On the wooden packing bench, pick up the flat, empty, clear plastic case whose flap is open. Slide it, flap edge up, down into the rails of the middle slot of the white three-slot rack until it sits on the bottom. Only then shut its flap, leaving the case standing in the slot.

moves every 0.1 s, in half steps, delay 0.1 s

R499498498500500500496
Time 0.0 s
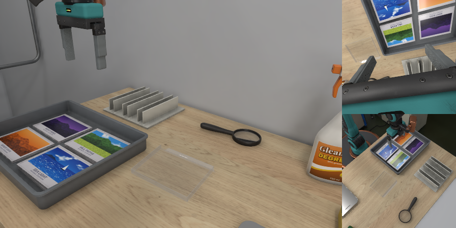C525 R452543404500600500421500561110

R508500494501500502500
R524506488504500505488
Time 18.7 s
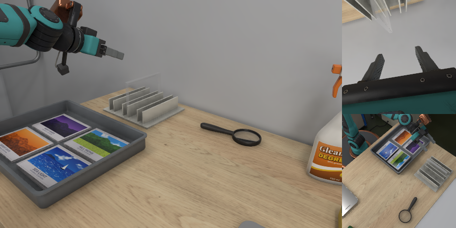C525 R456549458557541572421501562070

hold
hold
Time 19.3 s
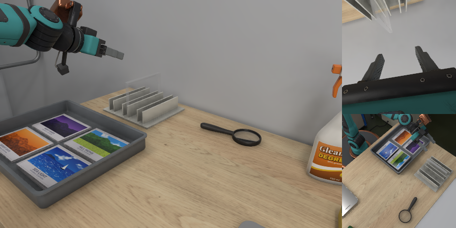C525 R456549458557541572421501562070

done
